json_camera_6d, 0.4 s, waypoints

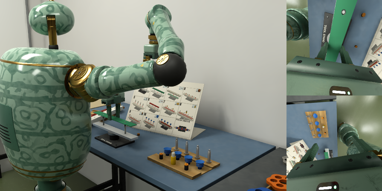R 54 -64 1141, 1 97 23, -61 19 -77, 110. L -146 105 1571, 1 97 23, 74 -16 65, 39. Base. Camera 586, -1 -97 -23
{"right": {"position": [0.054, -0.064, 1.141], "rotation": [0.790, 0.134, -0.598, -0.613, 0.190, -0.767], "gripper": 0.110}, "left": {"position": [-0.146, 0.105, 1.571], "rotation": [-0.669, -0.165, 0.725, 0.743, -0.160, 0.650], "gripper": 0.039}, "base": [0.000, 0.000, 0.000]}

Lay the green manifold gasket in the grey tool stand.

{"right": {"position": [0.054, -0.064, 1.141], "rotation": [0.789, 0.136, -0.599, -0.614, 0.190, -0.766], "gripper": 0.110}, "left": {"position": [-0.146, 0.109, 1.572], "rotation": [-0.669, -0.164, 0.725, 0.743, -0.160, 0.649], "gripper": 0.029}, "base": [0.000, 0.000, 0.000]}
